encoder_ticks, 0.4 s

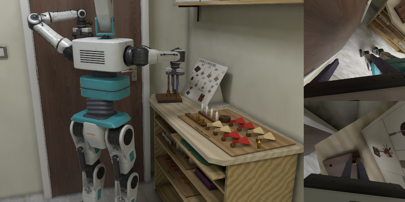R joints 84 23 -92 53 -93 82 23, 614 -210 905, 2 0 -100, 13 -99 0, 17. L joints 17 124 16 124 137 -96 37, 263 326 1198, 0 0 -100, 0 -100 0, 128. Torso joints 409. Base. Camera -1441 -1078 1492, 85 44 -29, 46 -89 -1
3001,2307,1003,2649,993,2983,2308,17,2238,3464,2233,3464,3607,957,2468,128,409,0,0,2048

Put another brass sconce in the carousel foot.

3000,2310,1003,2658,992,2982,2314,0,2237,3464,2233,3464,3607,957,2468,128,409,0,0,2048
